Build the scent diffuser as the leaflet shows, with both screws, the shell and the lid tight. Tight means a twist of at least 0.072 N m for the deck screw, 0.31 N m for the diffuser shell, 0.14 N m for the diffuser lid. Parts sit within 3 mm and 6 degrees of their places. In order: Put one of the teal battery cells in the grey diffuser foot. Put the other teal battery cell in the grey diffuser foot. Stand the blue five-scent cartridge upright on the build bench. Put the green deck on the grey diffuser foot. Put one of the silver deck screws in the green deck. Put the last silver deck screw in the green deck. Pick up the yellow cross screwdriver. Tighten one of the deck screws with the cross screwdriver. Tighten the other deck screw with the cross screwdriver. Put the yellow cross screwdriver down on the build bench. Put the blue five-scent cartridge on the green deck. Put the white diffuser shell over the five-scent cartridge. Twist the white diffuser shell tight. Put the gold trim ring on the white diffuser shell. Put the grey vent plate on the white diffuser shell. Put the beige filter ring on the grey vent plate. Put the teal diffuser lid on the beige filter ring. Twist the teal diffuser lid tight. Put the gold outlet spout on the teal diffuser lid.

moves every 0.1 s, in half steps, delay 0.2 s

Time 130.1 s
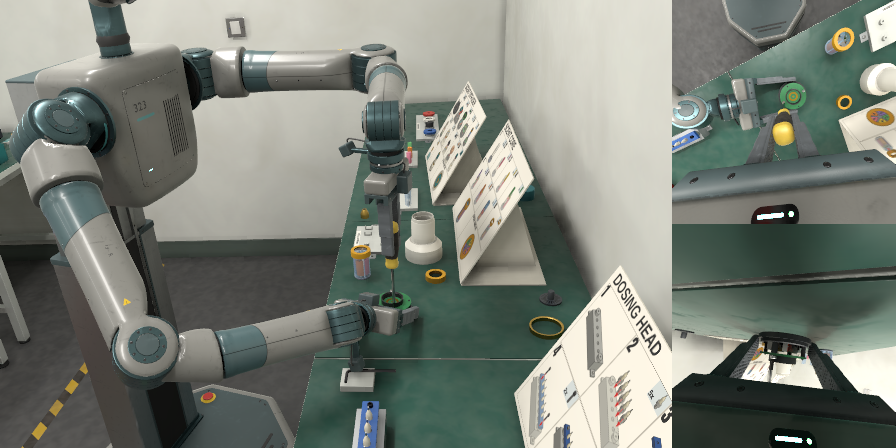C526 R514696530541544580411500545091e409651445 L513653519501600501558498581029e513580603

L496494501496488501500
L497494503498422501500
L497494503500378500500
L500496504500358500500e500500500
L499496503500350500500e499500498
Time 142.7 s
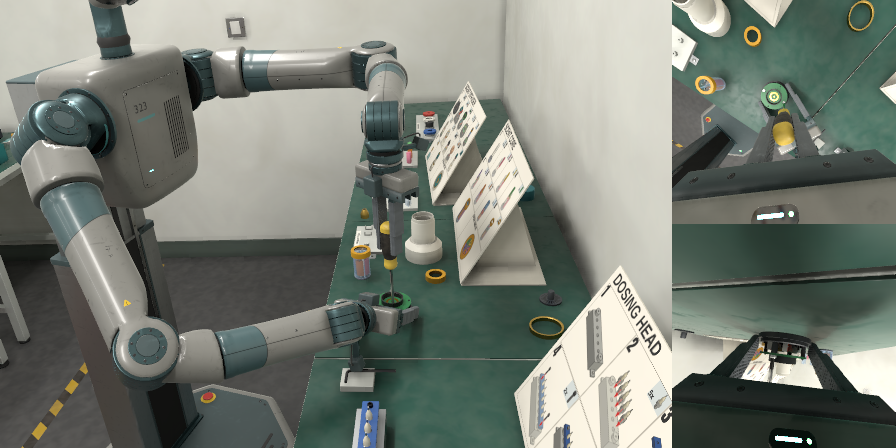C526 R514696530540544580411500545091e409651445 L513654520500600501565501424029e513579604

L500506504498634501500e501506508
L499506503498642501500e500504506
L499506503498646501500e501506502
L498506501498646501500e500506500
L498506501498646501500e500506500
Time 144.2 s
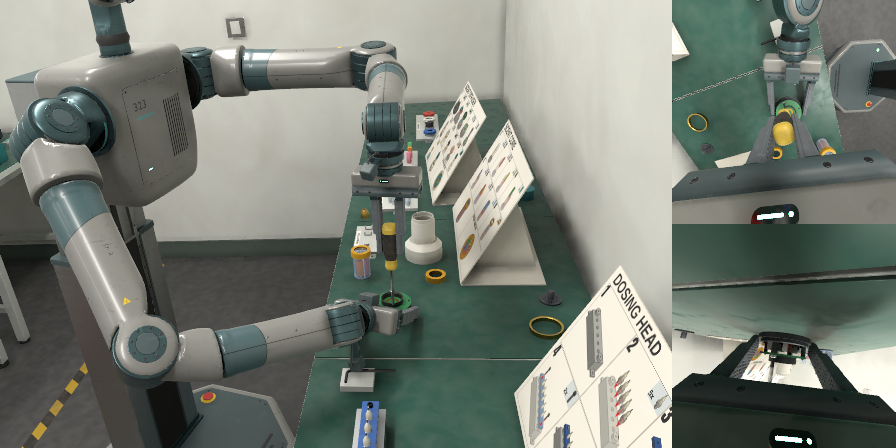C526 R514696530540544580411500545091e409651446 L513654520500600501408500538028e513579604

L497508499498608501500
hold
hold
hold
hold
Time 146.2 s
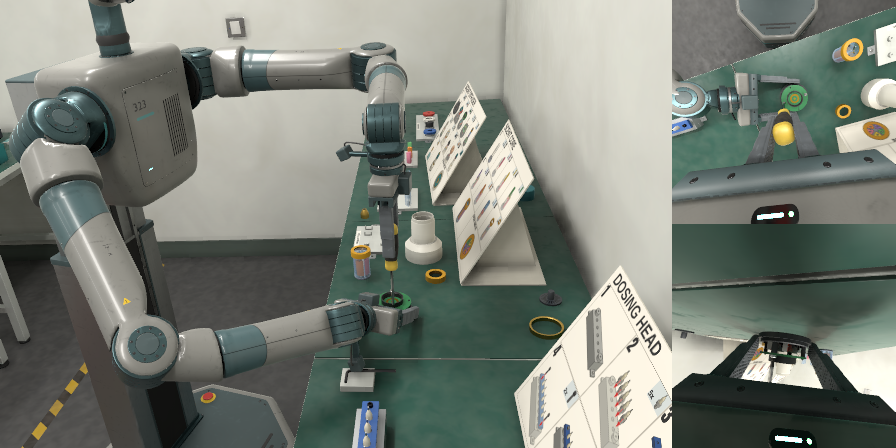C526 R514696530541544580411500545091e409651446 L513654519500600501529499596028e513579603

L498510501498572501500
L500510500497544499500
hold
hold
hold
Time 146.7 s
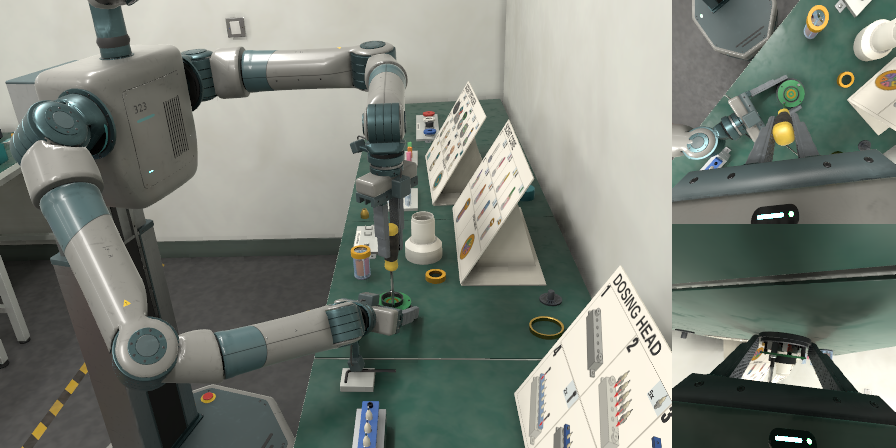C526 R514696530541544580411500545091e409651445 L513655519500600501572499569028e513578603

hold
L498510501496536500500
L498510501496568500500
L498510501496592500500
L497510499498598501500e500506500
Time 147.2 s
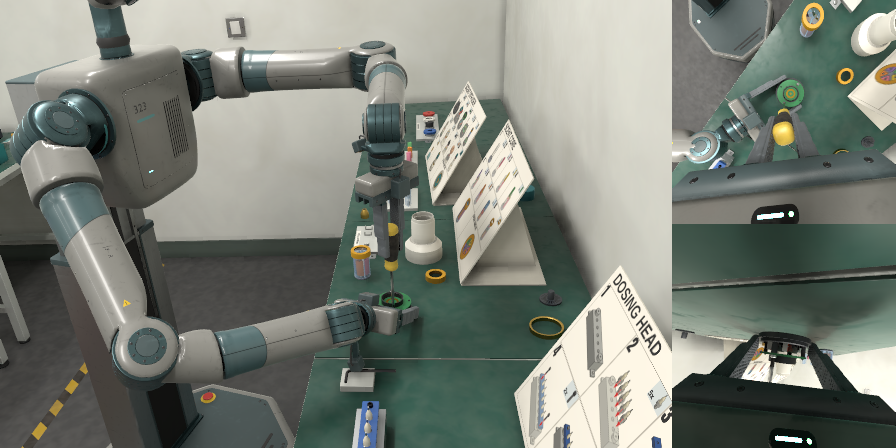C526 R514696530541544580411500545091e409651445 L513655519500600501576499565028e513579603

L497510499497574499500
L497510499497546499500
hold
L500510500
hold
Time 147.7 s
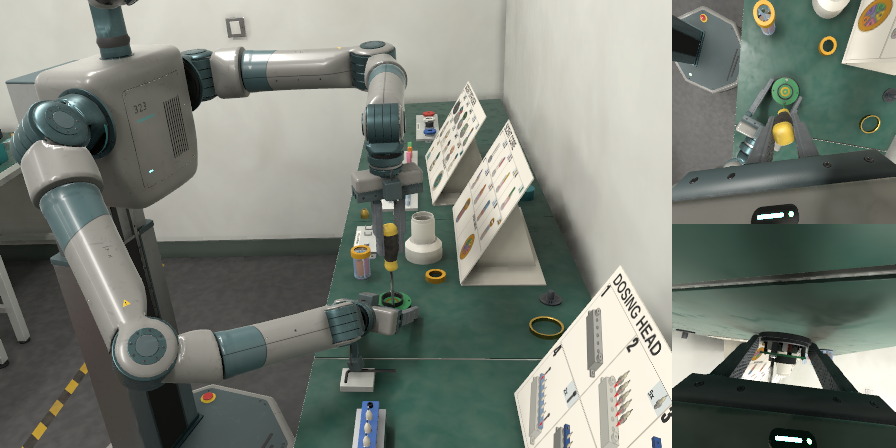C526 R514696530541544580411500546091e409651445 L513655519500600502598500520028e513578603

hold
L500508500496494500500
L501506502497484499500
L500502500497482499500
L500498500
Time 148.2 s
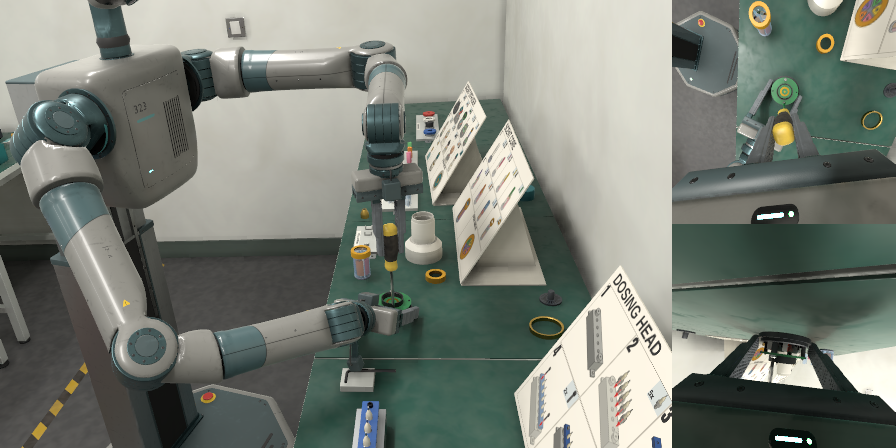C526 R514696530541544580411500546091e408651445 L513655519500600501598500518028e513578603

L500490500
L499480503497496499500
L498468505497482499500
L497462508497462499500
L497470510500428500500
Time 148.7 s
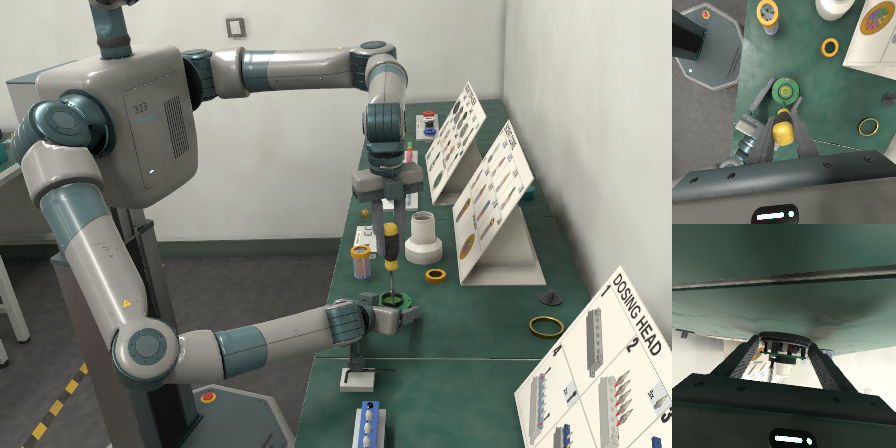C526 R514696530541544580411500545091e409651445 L513654519500600501597500526028e513578603

L500480511500398500500e500484506
L499490513500376500500
L500494517500366500500
L499496520500362500500
L500498522500360500500e502498516
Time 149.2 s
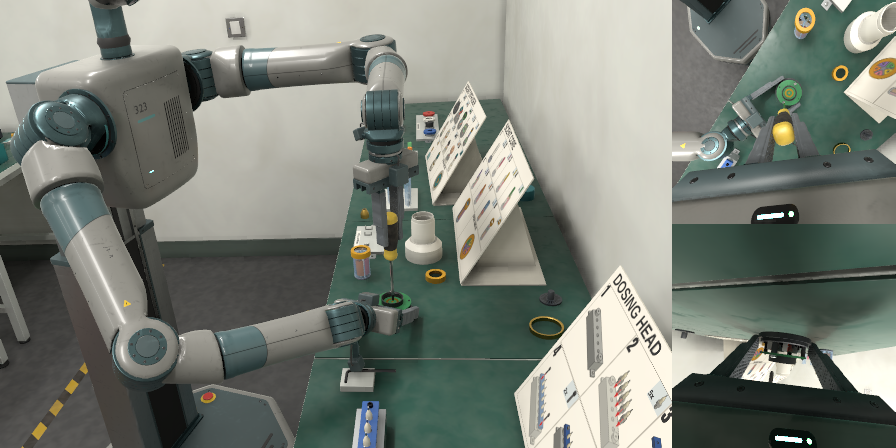C526 R514696530541544580411500545091e409651445 L513649521500600500565500576028e513575606

L499498520500360500500e502496516
L498498518500360500500e501494514
L498498518500360500500e501496514
L498500518500360500500e501498514
L498498518500360500500e501498514
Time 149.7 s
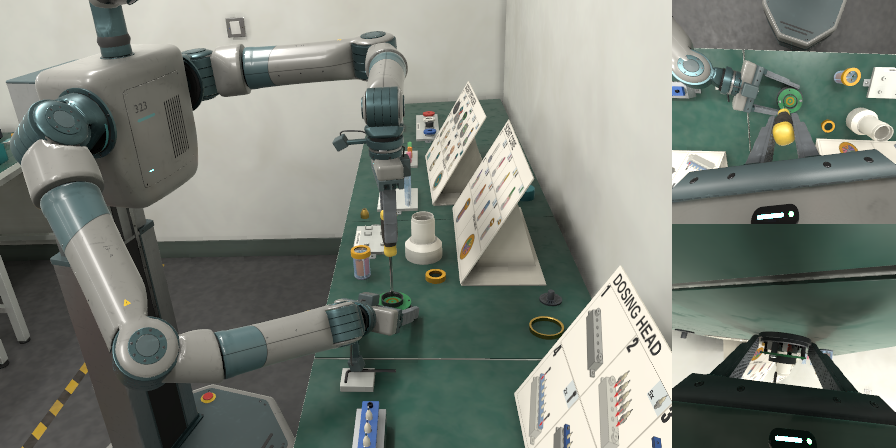C526 R514696530541544580411500545091e409651445 L513648524500600500485500599028e514574609

L496498517500360500500e501498508
L497498519500360500500e501498513
L497498519500358500500e501496513
L499498520500358500500
L497498520501358502500
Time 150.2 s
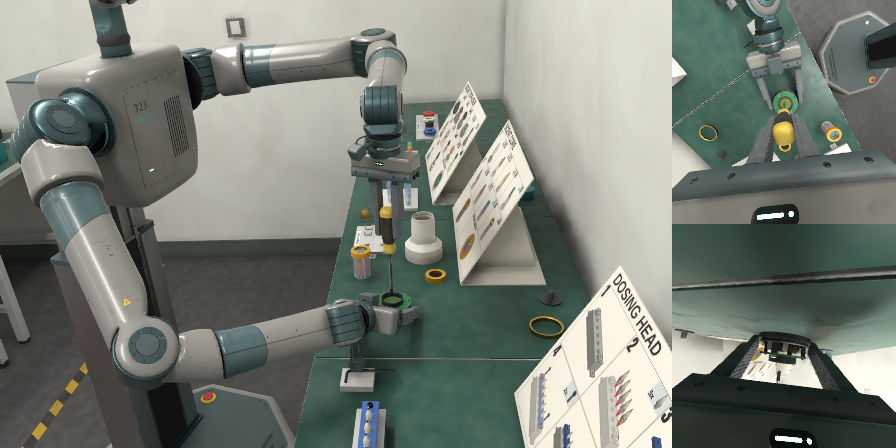C526 R514696530541544580411500545091e409651446 L513649527500600500410500543028e514573612

L497498519501360502500
L496498517500360500500e501496513
L498498516500360500500e501494513
L498498516500360500500e501494513
L498500516500360500500e500496511
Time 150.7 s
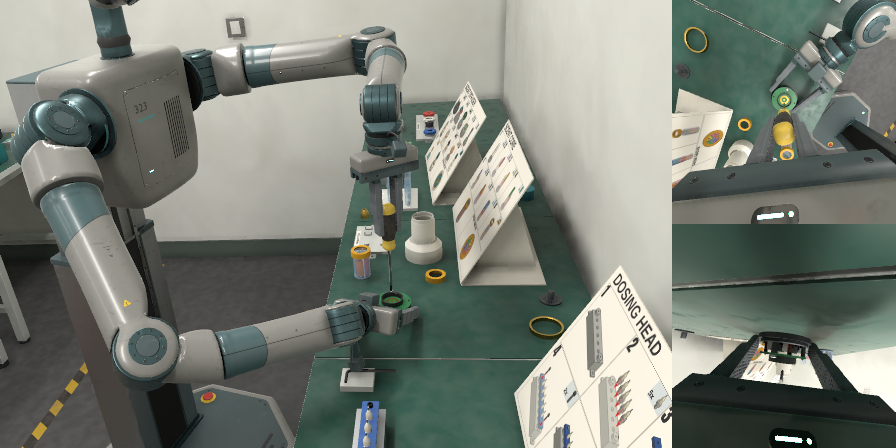C526 R514696530541544580411500545091e409651445 L513649531500600500414500449028e514572615

L497500514500360500500e500496511
L496498512500360500500e500496506
L498496512500358500500e500496506
L499498513500358500500e500496506
L499498513500360500500e500496511
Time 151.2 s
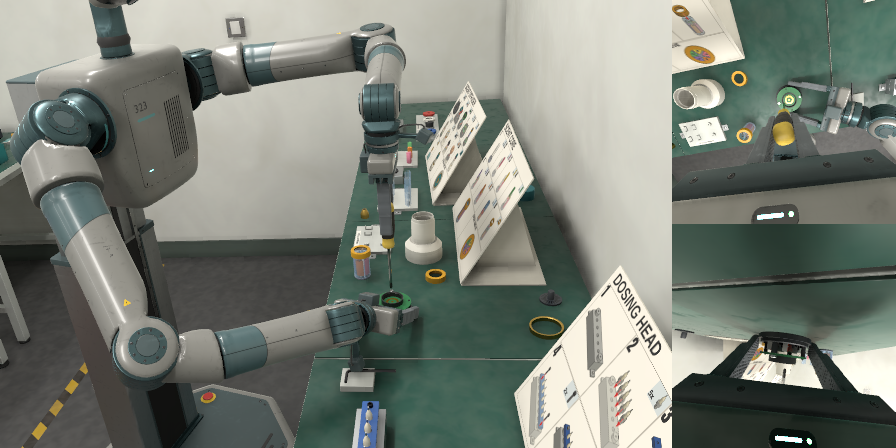C526 R514696530541544580411500545091e409651445 L513649533500600500493500400028e514571618

L501498513500362500500e500496511
L501496513500370500500e500496511
L500498511500400500500e500498511
L499498509500432500500
L498498505500464500500
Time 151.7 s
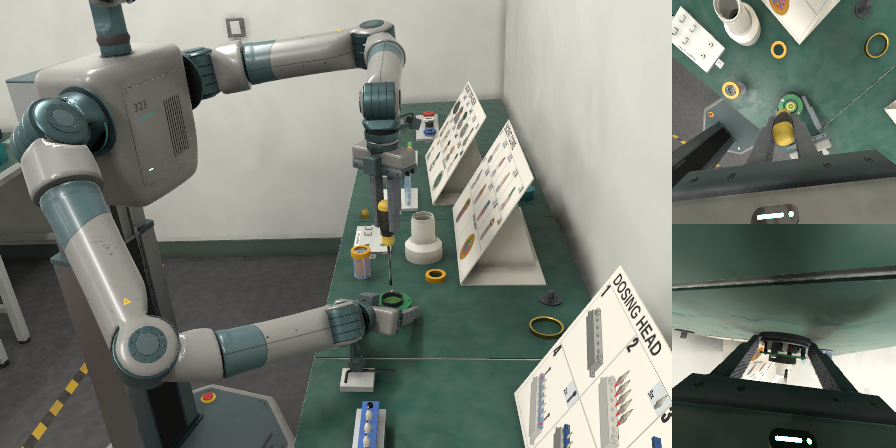C526 R514696530540544580411500545091e409651446 L513649536500600500578500437028e514569620

hold
hold
hold
hold
hold
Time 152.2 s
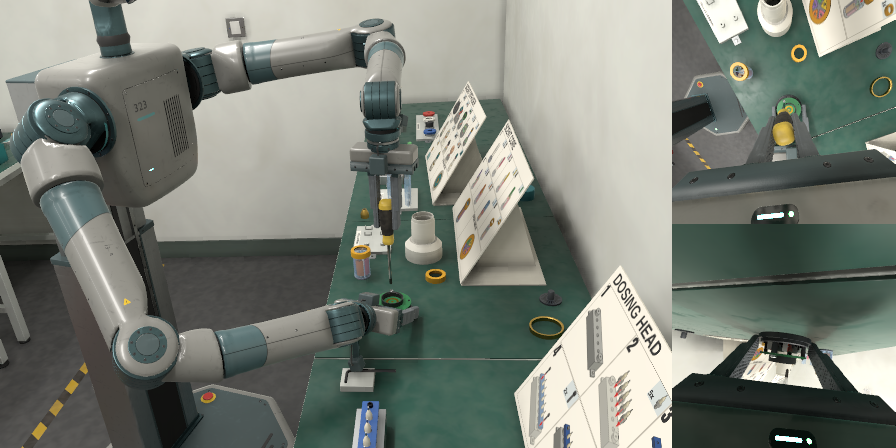C526 R514696530540544580411500545091e409651446 L513649537500600500593500463028e514569621

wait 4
L496504501
L496510500499498498500
L496516501
L498516501
L499518503
L499518503
L499516503
